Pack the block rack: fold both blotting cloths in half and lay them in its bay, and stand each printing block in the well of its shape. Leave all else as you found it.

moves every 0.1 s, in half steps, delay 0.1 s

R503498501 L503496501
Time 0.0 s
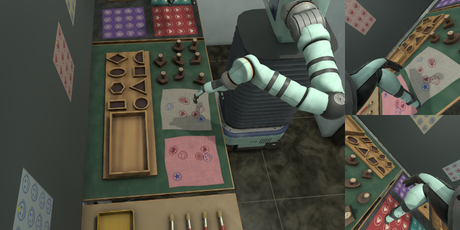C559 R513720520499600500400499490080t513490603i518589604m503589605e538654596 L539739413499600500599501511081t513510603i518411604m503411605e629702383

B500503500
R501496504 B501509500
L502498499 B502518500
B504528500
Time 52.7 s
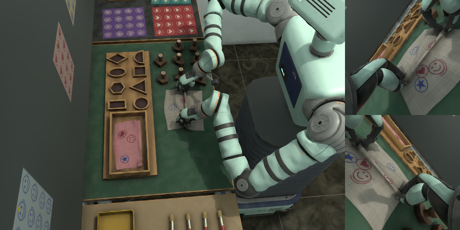C559 R520771444499600499401499486001t511538602i514548605m503554603e552714522 L521772406499600499600501490000t507461601i515456605m503449604e567746335

R502490499 L499492498
R501484497 L500486500
R501480497 L500480500
R501476497 L501476502
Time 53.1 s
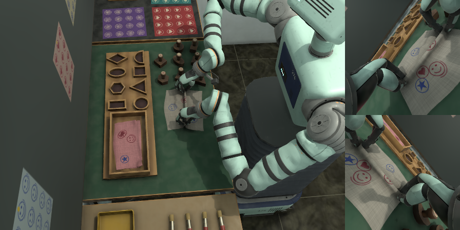C559 R519770444499600499401499486001t511538602i514548605m503554603e552713522 L520770406499600499600501491000t507461601i515456605m503449604e567746335

R501472497 L500470500
R501468497 L502466499
R499464498 L502464499
R499462498 L499464498
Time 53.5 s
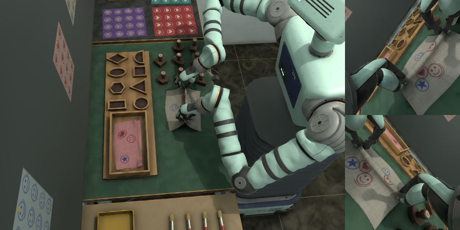C559 R519764444499600499401499486001t511538602i514548605m503554603e551710522 L520764406499600499600501491000t507461601i515456605m503449604e566745337

R499464498 L500462500
R499464496 L500462500
R497464499 L502462499e486490509
R496464499 L501462497500498500500
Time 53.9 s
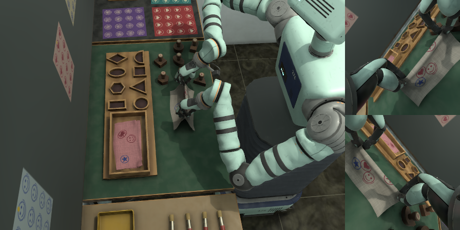C559 R518756444499600499401499486001t511538602i514548605m503554603e549706522 L520756407499600499600501491000t507461601i515456605m503449604e564744340

R495462498500498500500 L499462498
R495462498 L499464498500498500500
R497468499500498500500 L499470498
R499472496 L499476498500498500500
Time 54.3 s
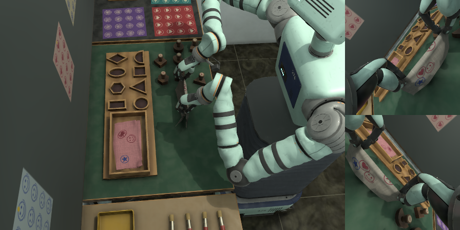C559 R517748444499600499401499485001t511538602i514548605m503554603e548701523 L519749406499600499600501492000t507461601i515456605m503449604e562743343

R499480496 L500482500
L502490499
R502494499
R502496499
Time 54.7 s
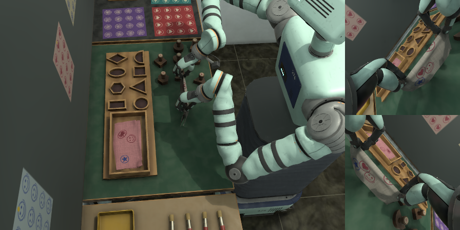C559 R517746443499600499401499484001t511538602i514548605m503554603e548698522 L519746406499600499600501493000t507461601i515456605m503449604e561742345

hold
hold
hold
hold
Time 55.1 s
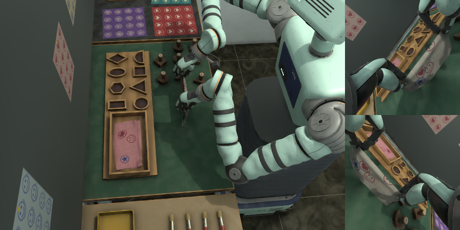C559 R516745443499600499401499484001t511538602i514548605m503554603e548698523 L519746406499600499600501493000t507461601i515456605m503449604e561742345

L501496497
L502496495
L503498497
hold
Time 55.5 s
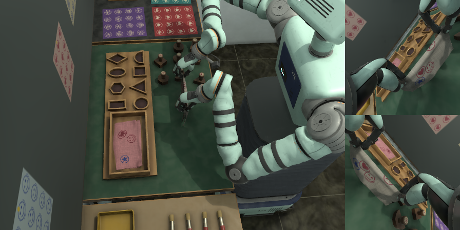C559 R516746443499600499401499484001t511538602i514548605m503554603e548698523 L519746406499600499600501493000t507461601i515456605m503449604e561742345

hold
hold
hold
hold
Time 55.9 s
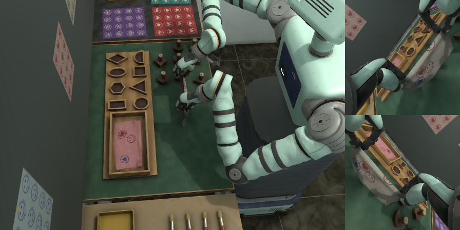C559 R516746443499600499401499484001t511538602i514548605m503554603e548698522 L519746406499600499600501493000t507461601i515456605m503449604e561742344

R495494493501498502500 L495492493501498502500
R487490488501496502500 L489488487
R479486482501496502500 L483486483499496503500
R473482478499494504500 L477484478499494504500
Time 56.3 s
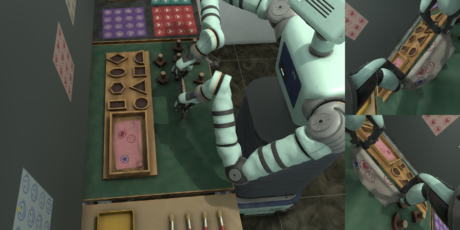C559 R514745442498600499402498483001t511538602i514548605m503554603e547698522 L517745405498600499600501494000t507461601i515456605m503449604e560741344

R467482474500494506500 L473482473499496504500
R464482471500496506500 L469482469500496506500
R461484467498498507500 L464486466501496508500
R457488463498498507500 L460490461498498507500
